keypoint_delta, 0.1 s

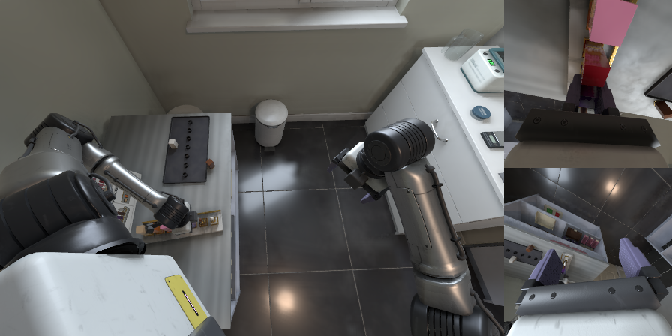R 241 475 172, 0 100 0, 65 0 -76, 94. L -233 775 119, 0 100 0, -16 0 99, 24. Base. Camera 856, 0 92 40, 100 0 0

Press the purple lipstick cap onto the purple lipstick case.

R500500500 L500501500498500516503500484 B500500500
